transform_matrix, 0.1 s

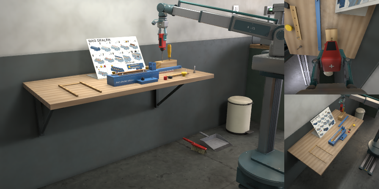R 330 -795 1067, 0 0 -100, 13 -99 1, 41. Base. Camera 1687 867 1227, -55 -79 -27, -82 58 -1
matrix: 0.991 0.135 0.005 0.330 0.135 -0.991 -0.005 -0.795 0.004 0.005 -1.000 1.067; gripper: 0.041
base: 0.000 0.000 0.000

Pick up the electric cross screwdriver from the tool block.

matrix: 0.990 0.144 0.005 0.377 0.144 -0.990 -0.005 -0.792 0.004 0.006 -1.000 1.111; gripper: 0.030
